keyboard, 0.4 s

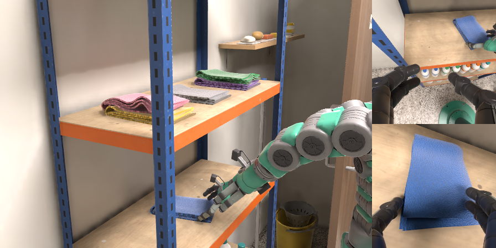R 60 685 1289, -65 66 38, 27 -26 93, 100, tips 0 -59 145, 12 58 147, -12 58 146. L 105 482 940, -50 75 44, 65 0 76, 44, tips 0 31 145, 12 -30 147, -12 -30 147. Camera 1671, 0 28 96, 100 1 0

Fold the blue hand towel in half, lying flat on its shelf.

R> r6 w1 x12 thumb 0 7 0 index 0 -5 0 middle 0 -7 0
